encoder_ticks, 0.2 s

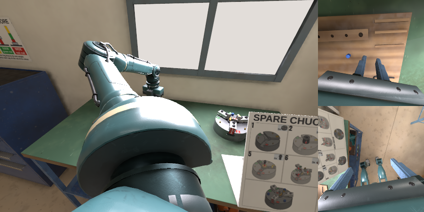R joints 107 18 -73 76 -79 115 -117, 475 -74 333, 0 0 -100, 0 -100 0, 110. L joints 57 120 -88 81 111 -67 7, 126 711 74, 1 0 -100, 77 -64 0, 27. Torso joints 361. Base. Head 80 34. Camera 45 87 488, 15 82 -56, 98 -18 0
3263,2252,1222,2915,1154,3359,721,110,2700,3416,1048,2974,3314,1289,2133,27,361,0,0,2048,2954,2432

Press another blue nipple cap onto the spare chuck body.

3263,2251,1222,2915,1154,3359,721,110,2736,3447,970,2919,3348,1302,2031,27,361,0,0,2048,2954,2432
